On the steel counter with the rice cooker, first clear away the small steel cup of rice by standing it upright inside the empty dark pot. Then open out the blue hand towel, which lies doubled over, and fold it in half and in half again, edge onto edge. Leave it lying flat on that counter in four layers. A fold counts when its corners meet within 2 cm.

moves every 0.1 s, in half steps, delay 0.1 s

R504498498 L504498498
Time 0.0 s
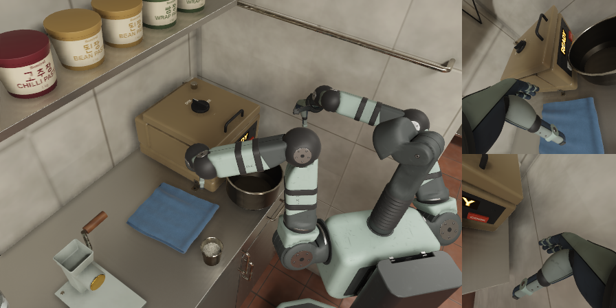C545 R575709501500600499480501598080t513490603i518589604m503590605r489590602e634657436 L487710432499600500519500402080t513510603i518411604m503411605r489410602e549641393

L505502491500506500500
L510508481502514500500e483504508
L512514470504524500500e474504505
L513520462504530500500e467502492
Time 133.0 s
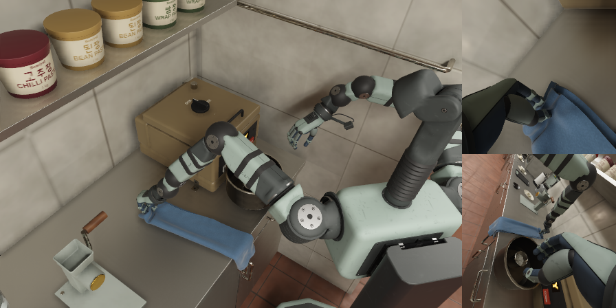C545 R569702462491599496407490464028t513519605i517560605m503559606r490560602e662657463 L441767442501600500592499460002t511473605i517457606m502458606r489461603e504662422

Lt503478492i500511495m502508496
L502502498
hold
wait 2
L500496500502498502500
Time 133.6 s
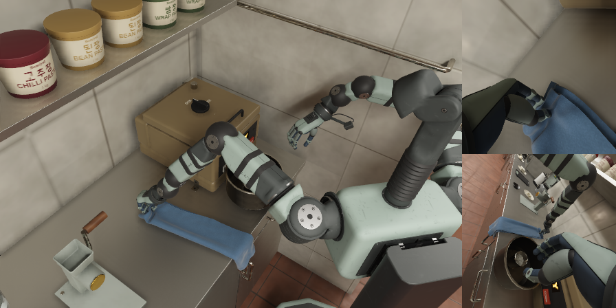C545 R569702462491599496407490464028t513519605i517560605m503559606r490560602e662657463 L441767442500600500592499460002t512472605i518457606m503458606r489461603e504662422

L498488500
L494482503
L489478505
L481478506
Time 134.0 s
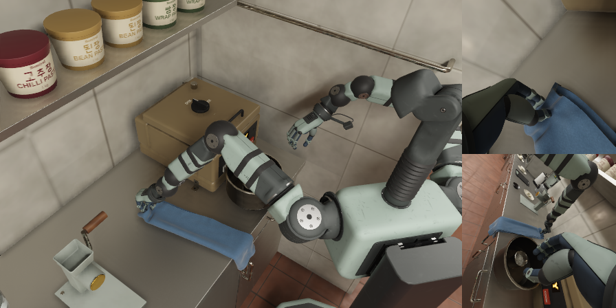C545 R569702462491599496407490464028t513519605i517560605m503559606r490560602e662657463 L440765442500600500592500461002t512472605i518457606m503458606r489462603e504661421

L479480507
L481484508
L485486508
hold
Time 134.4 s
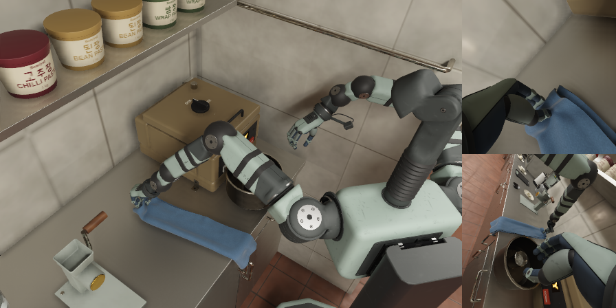C545 R569702462491599496407490464028t513519605i517560605m503559606r490560602e662657463 L435761444500600500592500461002t512472605i518457606m503458606r489462603e503661420

hold
hold
hold
hold
hold
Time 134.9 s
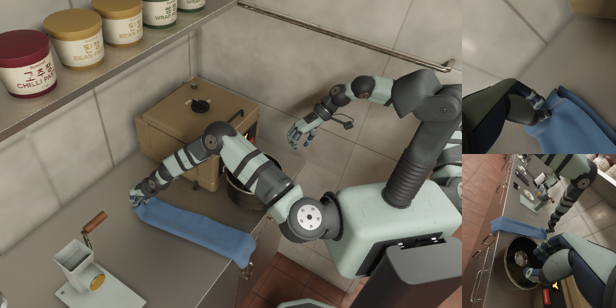C545 R569702462491599496407490464028t513519605i517560605m503559606r490560602e662657463 L435761444500600500592500461002t512472605i518457606m503458606r489462603e503661420

hold
L507482495500500498500
L513466494498500496500
L517458494497500494500
L519460492497500494500
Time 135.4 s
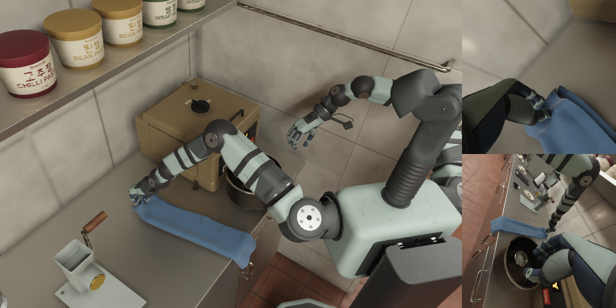C545 R569702462491599496407490464028t513519605i517560605m503559606r490560602e662657463 L436758444501600500592499461002t512472605i518457606m503458606r489462603e504657419

L519462492497500494500
L521464491497500494500
L521464491497500492500
L523464489497500492500
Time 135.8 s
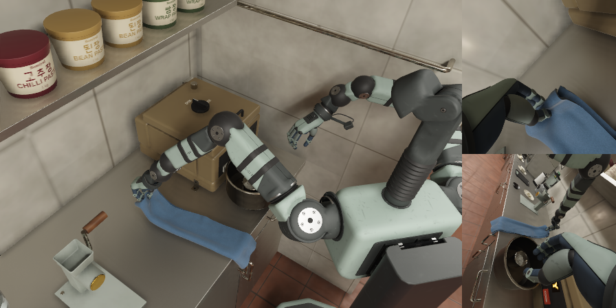C545 R569702462491599496407490464028t513519605i517560605m503559606r490560602e662657463 L440750442505600498592494461002t512472605i518457606m503458606r489462603e507650418

L525466491497500494500
L527466489497500494500
L527468489497500492500
L527468489497500492500
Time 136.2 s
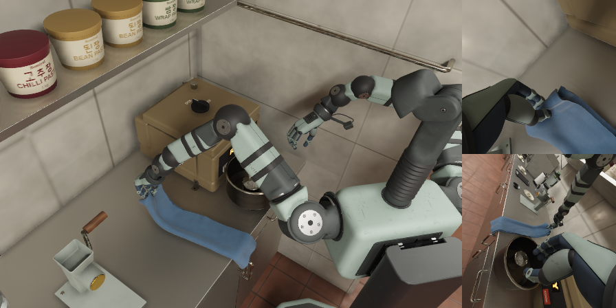C545 R569702462491599496407490464028t513519605i517560605m503559606r490560602e662657463 L445742440511599496591488461001t512472605i518457606m503458606r489462603e511641415

L527468489497500492500
L527468489497500490500
L529470488497500490500
L529470488497500490500
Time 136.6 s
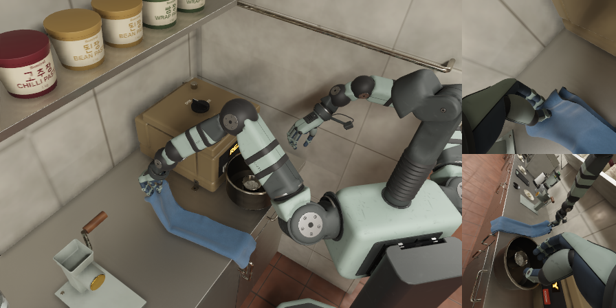C545 R569702462491599496407490464028t513519605i517560605m503559606r490560602e662657463 L450736438516598494591482462001t512472605i518457606m503458606r489462603e514637413

L529472488495500491500
L529472486495500491500
L531474486495500491500
L533474486497500490500
